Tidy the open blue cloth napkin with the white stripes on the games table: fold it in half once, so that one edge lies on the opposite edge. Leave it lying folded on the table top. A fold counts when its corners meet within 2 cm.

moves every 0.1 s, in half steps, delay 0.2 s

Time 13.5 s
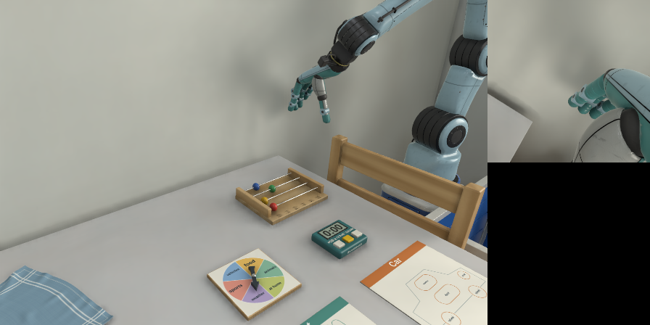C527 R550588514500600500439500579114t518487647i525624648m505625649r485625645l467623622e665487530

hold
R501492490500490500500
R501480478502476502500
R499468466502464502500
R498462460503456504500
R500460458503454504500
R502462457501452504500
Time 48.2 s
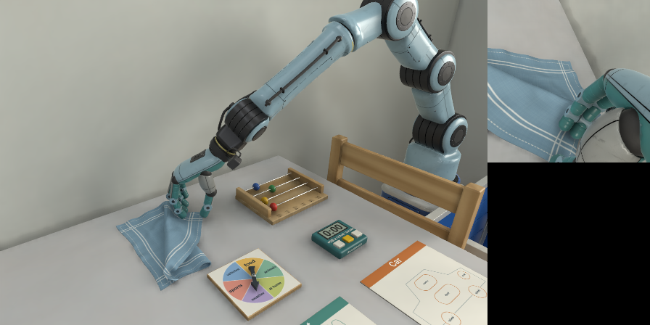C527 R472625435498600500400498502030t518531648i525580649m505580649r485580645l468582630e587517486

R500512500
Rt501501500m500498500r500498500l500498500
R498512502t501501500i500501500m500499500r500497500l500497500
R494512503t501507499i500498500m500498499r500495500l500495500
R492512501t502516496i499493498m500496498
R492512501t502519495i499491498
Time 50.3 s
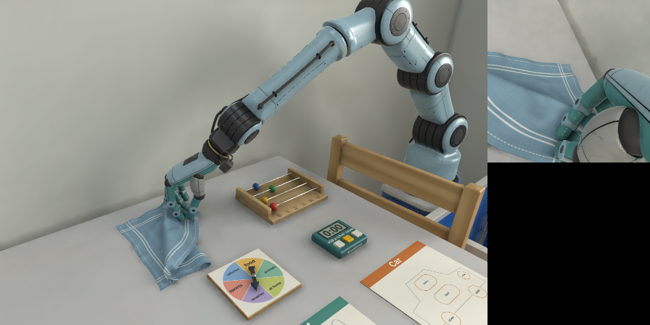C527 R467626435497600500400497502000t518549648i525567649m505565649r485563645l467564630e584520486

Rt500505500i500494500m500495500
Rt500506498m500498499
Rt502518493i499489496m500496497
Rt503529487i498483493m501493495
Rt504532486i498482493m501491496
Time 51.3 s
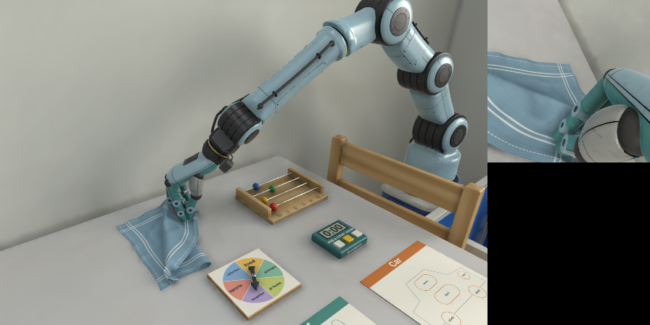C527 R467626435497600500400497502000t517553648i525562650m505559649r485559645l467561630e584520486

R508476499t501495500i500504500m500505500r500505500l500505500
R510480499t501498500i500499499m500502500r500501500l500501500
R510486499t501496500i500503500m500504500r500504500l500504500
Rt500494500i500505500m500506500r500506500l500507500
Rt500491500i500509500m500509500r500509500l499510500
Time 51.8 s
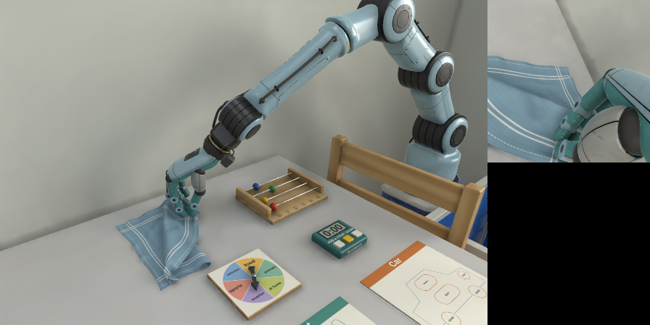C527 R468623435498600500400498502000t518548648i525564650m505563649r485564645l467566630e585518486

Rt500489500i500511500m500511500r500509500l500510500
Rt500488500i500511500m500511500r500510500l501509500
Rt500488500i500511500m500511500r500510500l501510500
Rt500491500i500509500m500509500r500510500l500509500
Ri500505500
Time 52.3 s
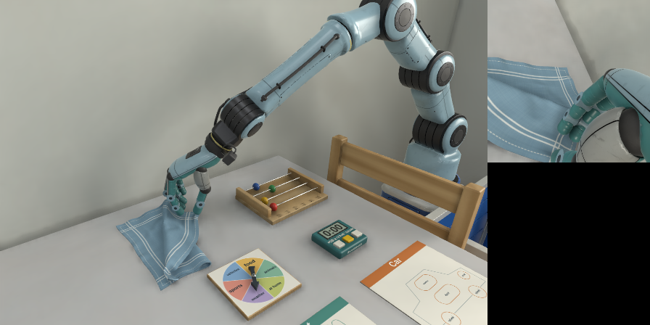C527 R469622435498600500400498502023t518536648i525576649m505576649r485575645l467579630e586518486

hold
hold
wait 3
R500508500
R498518500
R498526500
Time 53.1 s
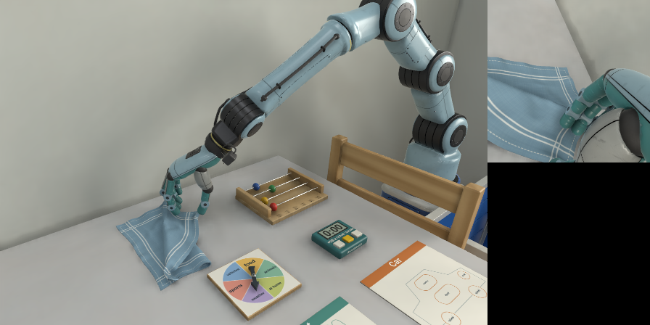C527 R469622435498600500400498502040t518527648i525584649m505585649r485585645l467587630e586518486

R498528500
R500524500
R500518500
R502514500
Rt500502500i500498500m500499500r500498500l500498500
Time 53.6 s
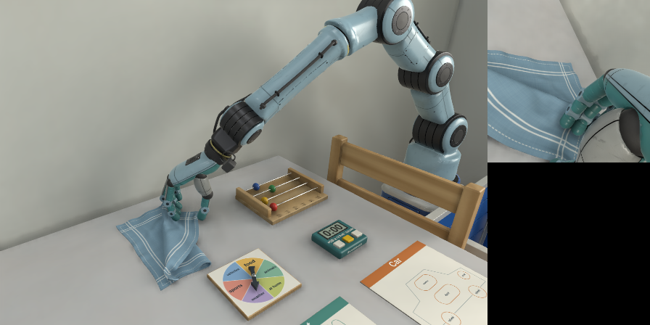C527 R469626435498600500400498502040t517527648i525584649m505585649r485585645l467587630e585519486

R498514502t501501500i500499500m500501500r500496500l500496500
R496514503t501506499i500497499m500499500r500495500l500495500
R494514503t502515497i500493498m500497499r500496500
R492514501t502519496i500492498m500496499
R492514501t502524494i500490498m500495499
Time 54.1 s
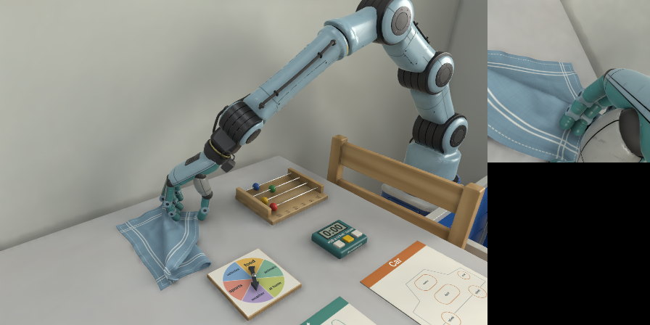C527 R469626435498600500400498502039t517526648i525582649m505585649r485581645l467583630e584520486

R492510501t502521494i499490498m500494499r500498500l500498500
R494510501i499491498m500494499r500497500l500496500
R494508501t501508498i500493499m500494500r500495500l500495500
R494508501t501507498i500493499m500495500r500495500l501495500
R494508501t501508497r500496500l501496500
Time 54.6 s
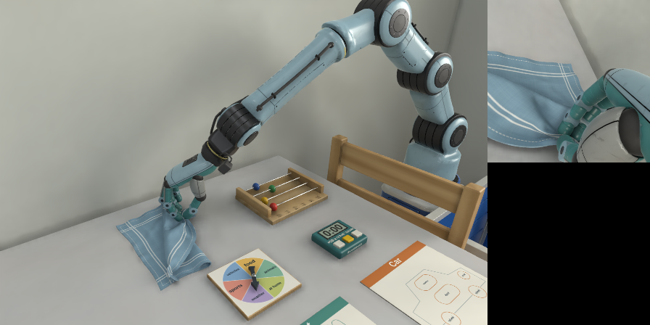C527 R467627435497600500400497502000t520553641i524569646m505574646r485576645l467579630e583521485

R494508501t501510497i500492498m500496500r500496500l500496500
R494508501t501511496i500491497r500497500l500497500
R494508501m500497500r500497500l500497500
R494508501t501512496i499489497m500497500r500497500l500497500
hold
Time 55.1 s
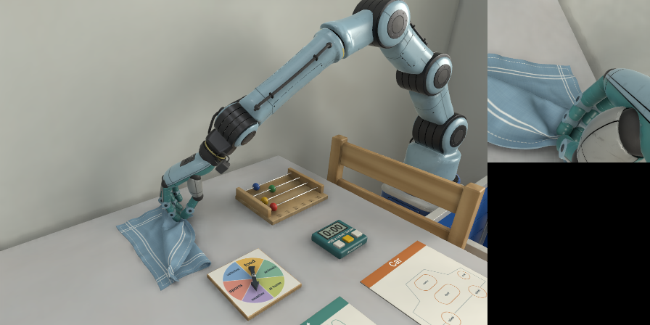C527 R465627435497600500400497502000t520554642i525568647m505569647r485571645l467573630e582521485

Rt501513495i499488496m500498499r500498500l500498500
Rt501514494i499487496m500497499r500497500l500497500
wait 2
Rt502516494i499486495m500498500r500498500l500499500
Rl500499500
Rt502516493
Rt502517492i499485494m500497499r500499500l500498500
Rr500499500
R500504500
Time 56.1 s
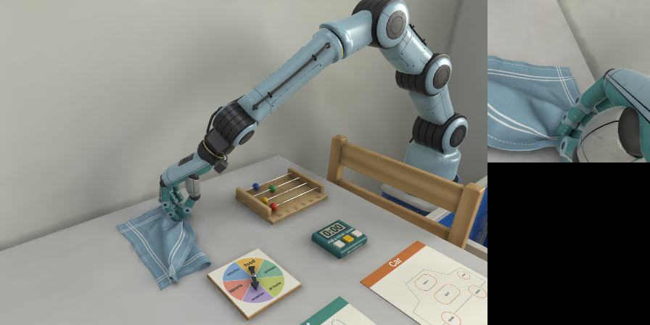C527 R464626435497600500400497502000t519555644i525568649m505564647r485564645l467566630e582522485

R500494500
R496480499502496498500
R491466495500492498500i498484494
R483452492500484498500
R472442490499472496500t502516493
R462436487501462494500r500499500
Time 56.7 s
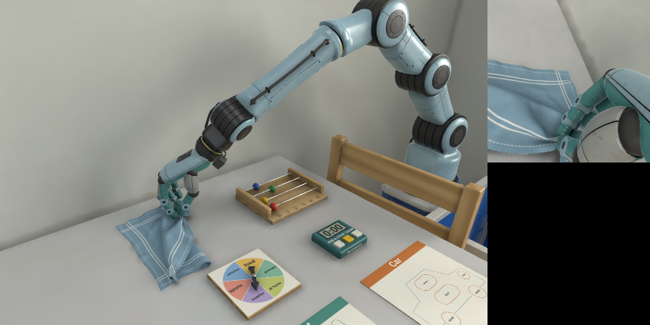C527 R464623434498600500400498500000t519555644i525568649m505564647r485563645l467566630e582521486

R454438486501456492500m501497499
R451448483501454492500t502517492i499483494l500499500
R447462481501454492500
R455476484501460494500
R472488490m500496499r500499500
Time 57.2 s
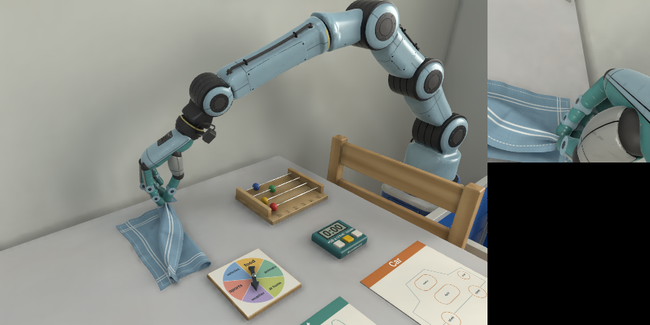C527 R456612432503600501404503473000t519555644i525568649m505564647r485563645l467565630e578523488

R487494496500488498500
hold
Rt502518492i499483493l501499500
hold
hold
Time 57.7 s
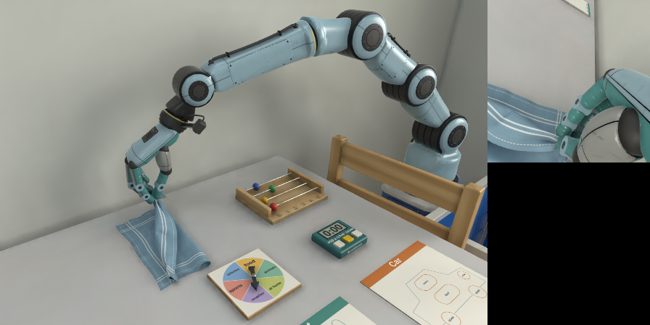C527 R451610430505600503409506460000t519555644i525567649m505564647r485562645l467565630e571529488

Rm500496498
Rr500499500
R485504496500494498500
R458514488503484494500
R439530482505476491500
R435544481505474489500
R445552483505478491500
R456552488503482494500
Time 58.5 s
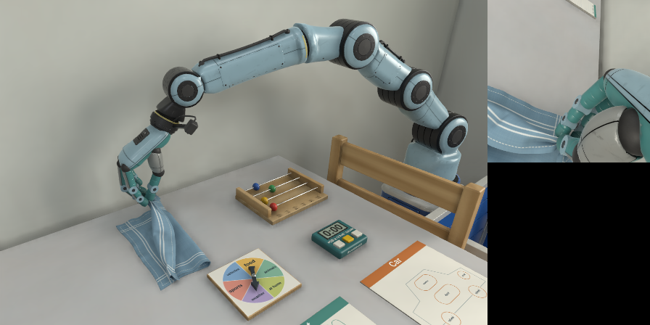C527 R446611429507600504412509454000t519556644i526568649m505564647r485561645l468564630e565537487

R469550492501486496500
R475546495502490498500
R483534496
R490520497
R496508501500498500500
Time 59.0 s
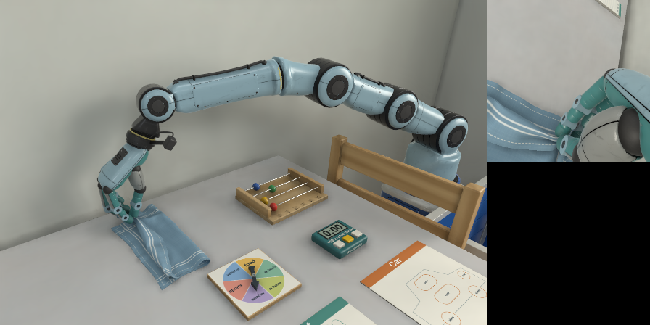C527 R437622427511599508419514443000t519556644i526567649m505564647r485561645l468564630e553559484

hold
hold
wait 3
Rt502515493i498484494m500497499r500501500l500501500
Rt500503498i498492497m500501500r500506500l499505500
R500498500t499489502i499501499m500506501r500508500l500506499
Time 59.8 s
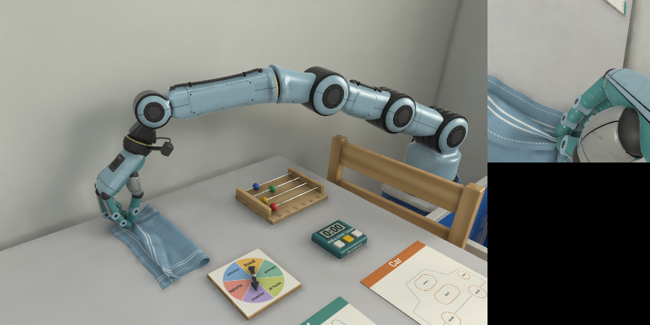C527 R436624427512599508420514442000t519556644i526567649m505564647r485561645l468564630e552563484

Rt499484504i499504500m500508502r500509500l500506499
Rt500483504i500505500m500508502r500507500l500507500
Rt500491502m500504501
Rt500498500m500501500
hold
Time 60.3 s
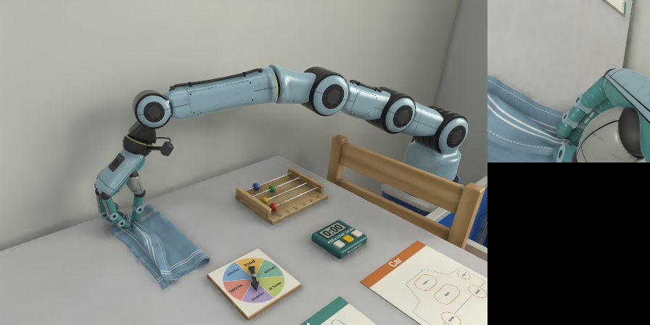C527 R436624426512599508420514442012t518541648i525571649m505571649r485571645l467571629e552563484

R500496500t500498500i500503500m500502500r500503500l500504500
R500488498t500496500i500504500m500504500r500505500l500505500
R502476500496500503500t500497500i500503500m500503500r500503500
R506462503495500507500t500497500i500503500m500503500r500503500l500503500
R516452516491500511500i500501500r500501500l500501500
R526450529490500514500i500501500
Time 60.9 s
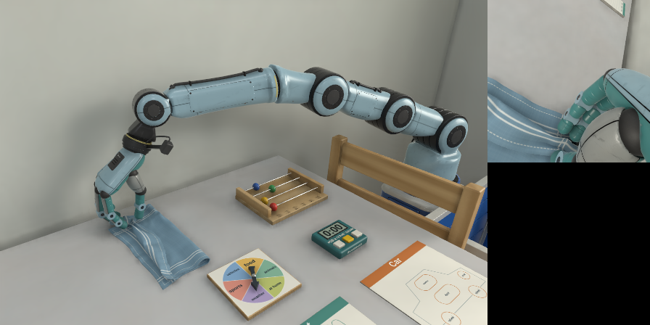C527 R436623426511599508420514442022t518536648i525576649m504576649r485577645l467579630e552563484

R539452545488500516500t500501500i500499500m500499500r500499500l500499500
R548462556486500518500
R546472554488500516500
hold
R515494518
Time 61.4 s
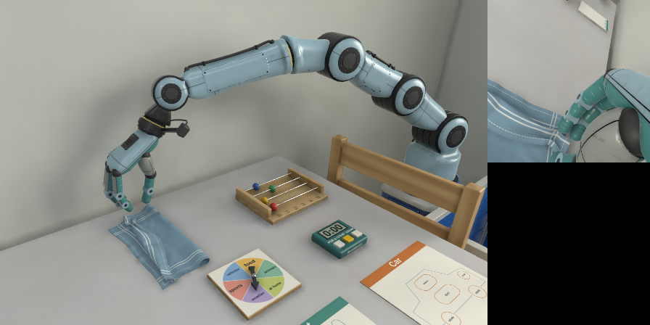C527 R441614432502600501419502441023t518535648i525576649m504576649r485577645l467579630e562540491

hold
hold
hold
R497518490498496502500t500501500i500499500m500498500r500499500l500498500
R491538481497494505500t500504500i500496500m500495500r500495500l500495500
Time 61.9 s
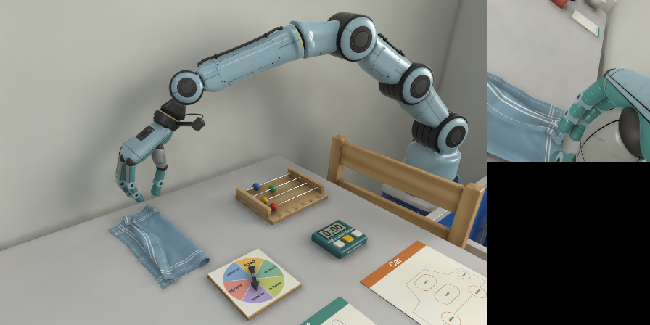C527 R444612436497600498419497441022t518536648i525576649m505576649r485577645l467579630e568531495

R491554479497492505500t500504500i500496500m500495500
R494556483t500504500i500495500m500495500r500495500l501495500
R496548488498494502500t500504500i500495500m500496500r500496500l501496500
R499540494t500504500l500497500
R500532498t500502499i500499499r500498500
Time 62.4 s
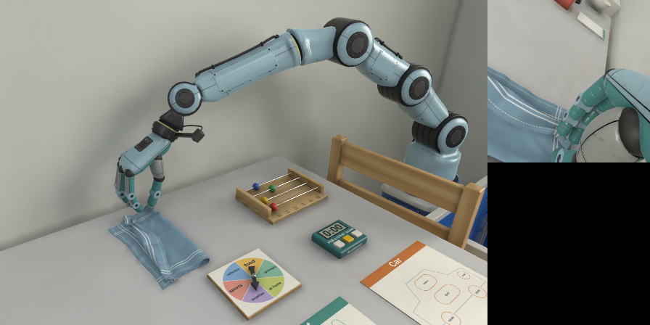C527 R443619433496600496421494438014t518540648i525572649m505571649r485572645l467574630e565535493

R500526500t500507498i500496499m500497499
R500522500t500499500i500501500m500499500
R500514500t500503500i500499500m500499500
R500508500t500506498i500497499m500499499r500494500l500494500
Rt500505498i500497499
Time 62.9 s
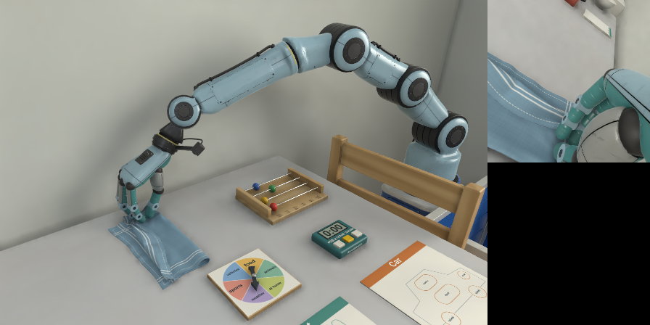C527 R443626433495600496423494437003t518546647i525567648m505566649r485568645l467571630e564537493

R498504498t500501500i500499500m500501500r500498500l500498500
R495502497t500494502i500503501m500503501r500504500l500504500
R493502493t500488502i500509501m500508501r500509500l500509500
R493502493t499492502i500505501m500504501r500506500l501506500
R491504493t499489502i500506501m500505501r500507500l501506500
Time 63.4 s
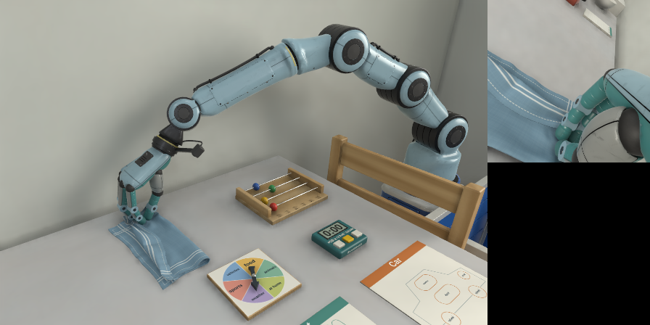C527 R442626432495600496423493437001t519548646i525567648m505568649r485566645l467569630e563538492

R491504493t499491502i500502500m500502500r500503500
R491506491t499488501i500505500m500505500r500505500l500506500
R491506491t499492501i500501500m500501500r500501500l500501500
R491506491t499490501i500503500m500503500r500503500l500503500
R491506493
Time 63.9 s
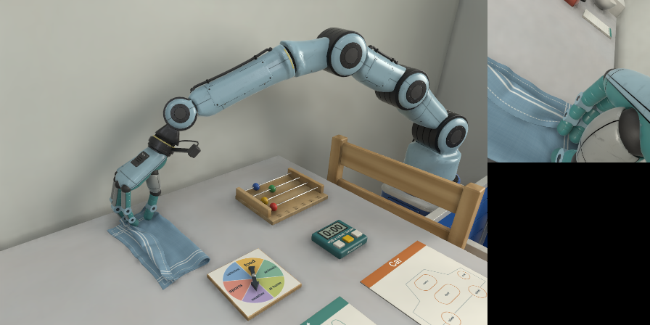C527 R440626431495600496423494437018t518538648i525574649m505574649r485574645l468577630e562540492

R493506493t499490500i500505500m500505500r500506500l500505500
R493506493t500494500i500502500m500502500r500502500l500502500
R493506493t500492500i500504500m500504500r500504500l500504500
R491506493t500490500i500506500m500507500r500506500l500506500
Rt500488500i500510500m500512500r500509500l500510500
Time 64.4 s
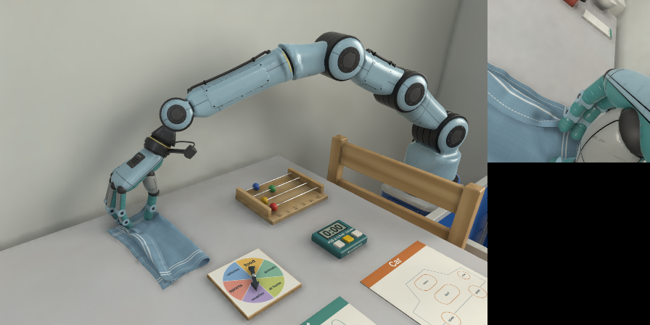C527 R439626429495600496423494437032t517528648i525579649m504579649r485580645l467582630e561543491

Rt501485499i500511500m500512500r500511500l500511500
Rt501484499i500510500m500510500r500510500l500510500
Rt501487499m500505500
Rt501492500
Ri500499500m500499500r500499500l500499500
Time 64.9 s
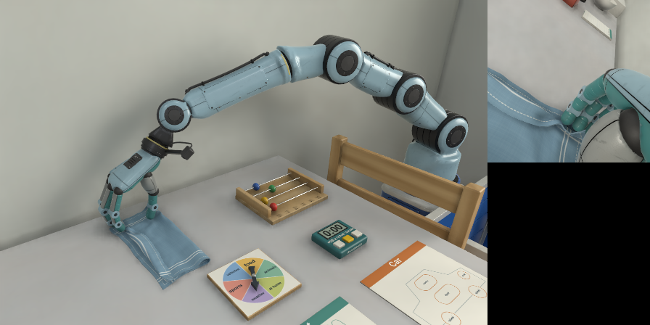C527 R437626428495600496423494437060t518514647i525592649m504593649r485592645l467595630e560544490

Rt500510501i500495499m500497499r500496500l500496500
Rt500502501i500501500m501500500r500501500l500501500
Rt500505501i500502500m500501500r500502500l500502500
R500504500t500505501
R500492500498500502500t501510500i500495500m500497500r500497500l500497500
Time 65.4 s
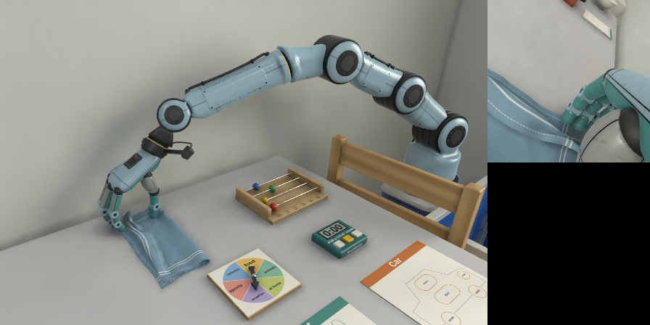C527 R438626428495600496423494437063t518511647i525591649m505593649r485593645l467595630e560544490

R500478502497500505500t501517499i499491499m500495499r500493500l500493500
R503460504495502505500t500502500i500501500m500501500r500501500l500501500
R507446509495502507500
R523440517
R542436526498502502500
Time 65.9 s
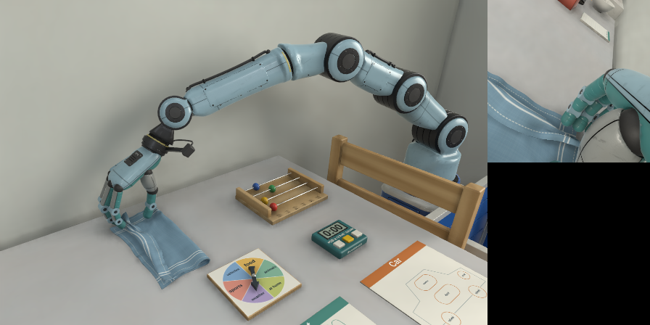C527 R438623428494600495423492437048t518524647i525588648m505591648r485591645l467593630e561542491

R557434534502502498500
R566434539
R573436544
R582440549503502495500
R590444552
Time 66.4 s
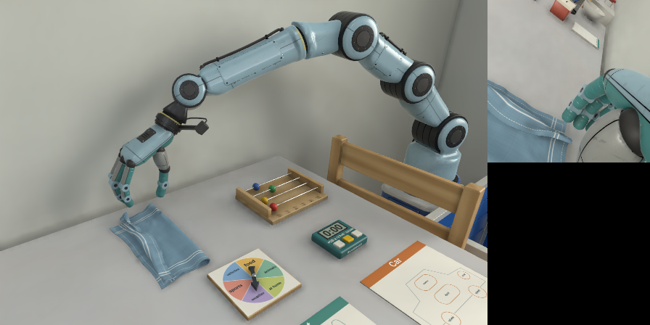C527 R446610433492600494422490438059t518517648i525594649m505595649r485596645l467598630e570529495

R595446558503500495500
R597448559
R597448557503500495500
R573458544
R544476526
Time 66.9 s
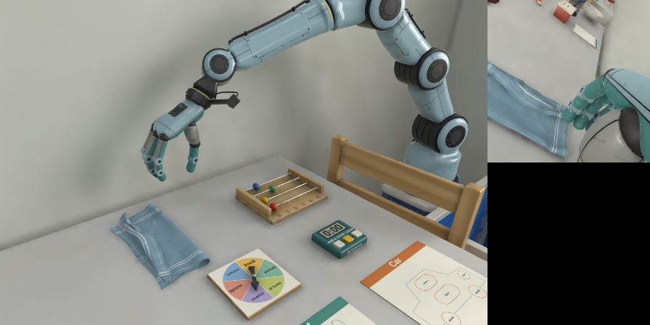C527 R464599444494600495421492439059t518517648i525594649m505595649r485596645l467598630e586511502

hold
hold
hold
hold
R470520484t500503500i500498500m500497500r500497500l500498500
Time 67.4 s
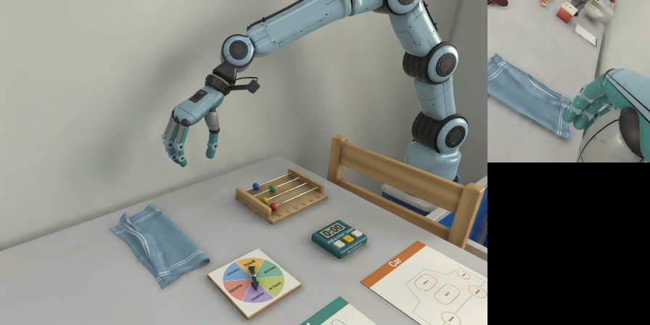C527 R473594449495600497421494439059t518517648i525594649m505595649r485596645l467598630e595504506

R439540468t500506500i500494500m500494500r500494500l500495500
R415558455502500498500t500509500i500491500m500491500r500491500l500492500
R409562454t500511500i500489500m500490500r500489500l500490500
R407560452t500511500i500489500m500489500r500489500l500489500
R409562452500500500500t500510500i500489500m500489500r500489500l500489500
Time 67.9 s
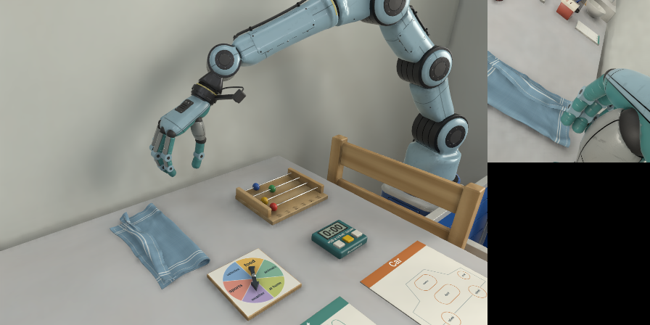C527 R464600445497600497421496439045t518524648i525587649m505587649r485588645l467591630e587510503

R413564455t500510500i500489500m500489500r500489500l500489500
R422570458500500500500t500511500i500490500m500490500r500495500l500489500
R437570466t500504500i500495500m500495500r500495500l501494500
R452566472t500504500i500496500m500496500r500495500l501496500
R469558482t500502499m500499500
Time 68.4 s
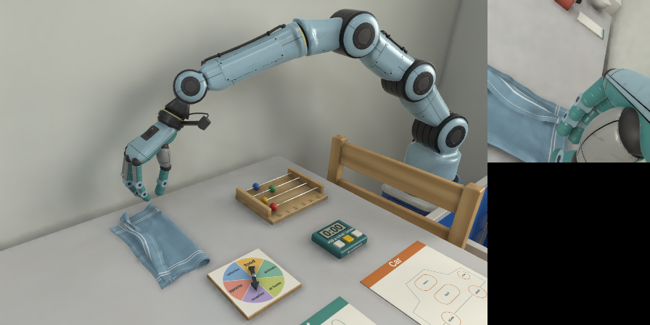C527 R446613436498600498421497439012t518540648i525570649m505570649r485573645l467573630e569529495

R484550490t501507498i500496499m500498499
R494538497t500501500i500499500m500499500
R498530500t500503499i500498499
R500522502t500505499i500497499m500498500
R500514502t500499500i500501500m500501500
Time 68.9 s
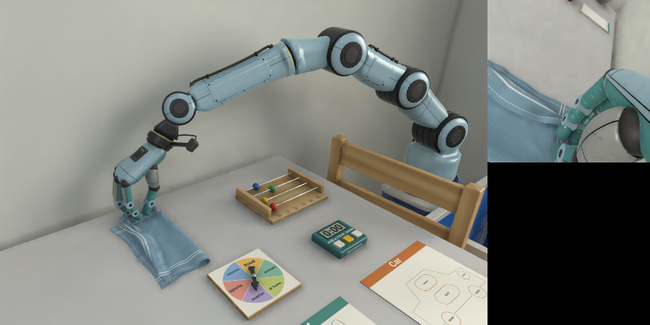C527 R441624433498600498421497439005t518545647i525566649m505568649r485568645l468571630e562540492

R500508502t500497501m500501500
Ri500503501
hold
Rt499496502i500502501
hold
Rt499495502m500501501
Rt499495501
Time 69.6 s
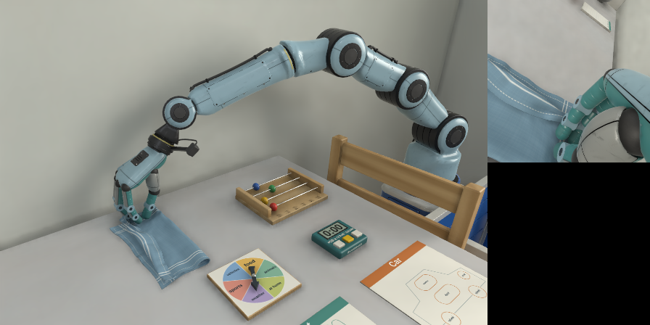C527 R440626433497600498421496439004t518546648i525568649m505568649r485568645l468571630e562540492

Rt499495501
Rt499494501
hold
R500506500t499493501i500502500m500502500r500502500l500502500
R500506498t499493501
R498506498t499492501i500502500m500503500r500503500l500502500
R498504498t499491501i500502500r500503500l500502500
R496504499i500502500m500502500l500502500
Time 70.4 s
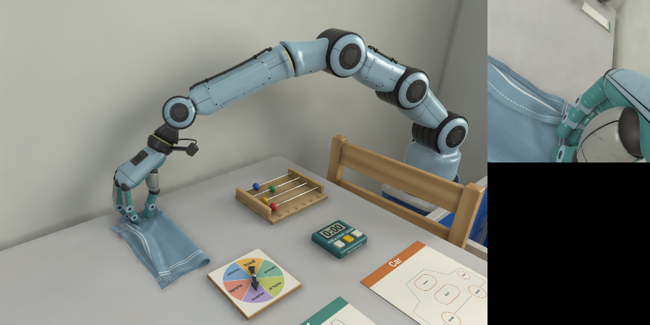C527 R440626433497600498421496439010t518542648i525570649m505570649r485570645l468573630e562541492

R495502497t500491501i500503500m500503500r500503500l500503500
R495500497
R497494494t500492500i500504500m500504500r500503500l500504500
R497490494t500495500m500502500l500502500
R495486495t501495500i500504500m500504500r500504500l500504500
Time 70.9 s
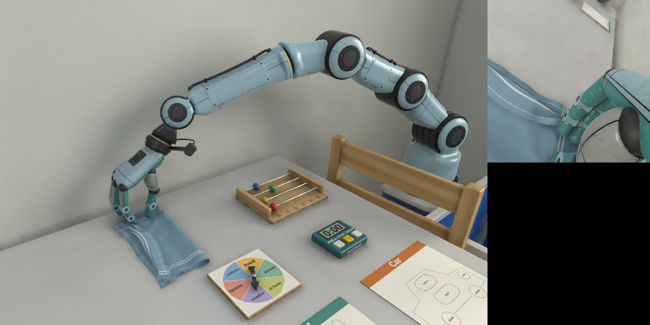C527 R439626433497600498421497439022t517533649i525573649m505573649r485574645l467576630e561542492

R493486495502500498500t501502500
R491488493503500495500t501502500i500504500m500504500r500504500l500504500
R486490490503500495500
R482492484503500495500
R477498481505500495500
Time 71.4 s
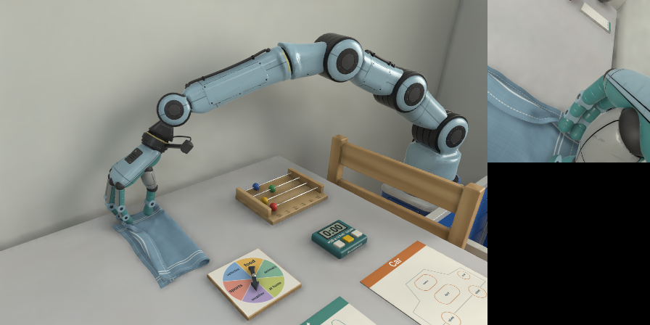C527 R438624431499600499421498439030t518531649i525579649m505579649r485579645l467581630e560543491

R473502480505500493500
R471502478
R471506478503500495500
R475506479
R482502484
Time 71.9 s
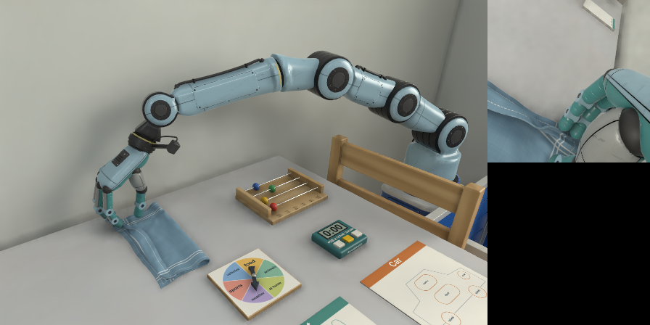C527 R433623428503600502421503439031t518531649i525580649m505580649r485580645l467582630e555554488

R489488491
R497470496497500505500
R505456505495500507500
R516450516495500507500
R528450528495500507500
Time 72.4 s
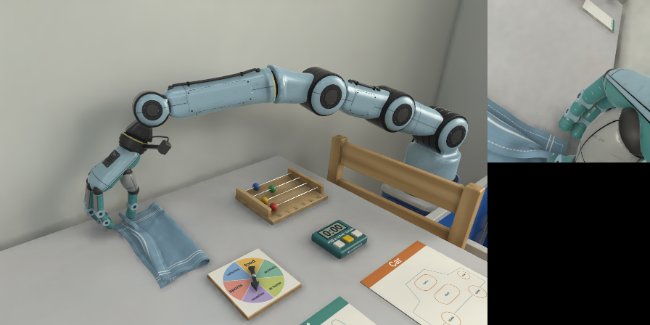C527 R430621425503600502421503439031t518531649i525580649m505580649r485580645l467582630e551564485

R540456539495500505500
R549462548497500505500
R556466553497500505500
R553472545
R537482531
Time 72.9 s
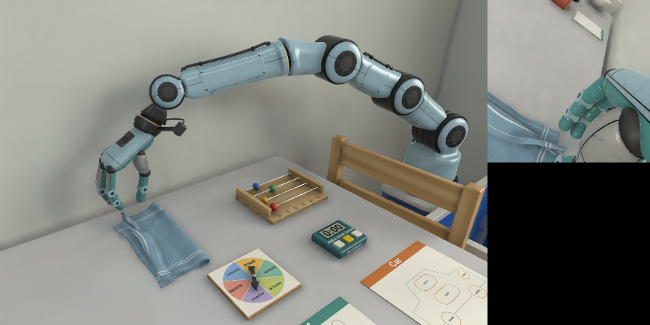C527 R437613432498600499421498439031t518531649i525580649m505580649r485580645l467582630e559545491

hold
hold
hold
hold
R511518488t500504500i500498500m500498500r500498500l500498500
R521538477498500502500t500507500i500494500m500495500r500495500l500495500
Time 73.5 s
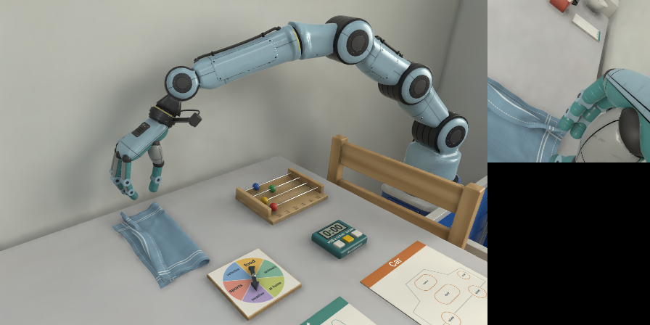C527 R442610436497600498421496439031t518531649i525580649m505580649r485580645l467582630e566533495

R530556468t500507500i500491500m500491500r500491500l500492500
R530562468t500506500i500494500m500494500r500494500e508492483
R521560477498500502500t500506500i500494500m500494500r500494500l500494500
R512554486t500504498i500497499m500499499r500496500
R505542495t500510497i499493498m500497499
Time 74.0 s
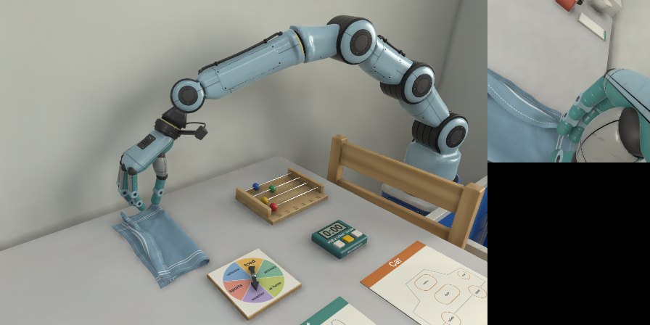C527 R446617432496600497421495439015t518539649i525572650m505572649r485572645l467575630e567532493

R501532496t499501500i500499500m500499500
R500524498t500505499i500497500m500498500
R500516498t501508497i500495498m500497499
R500508498t500498501i500501500m500499500
R498504498t499492502i500505501m500502501r500502500l500502500
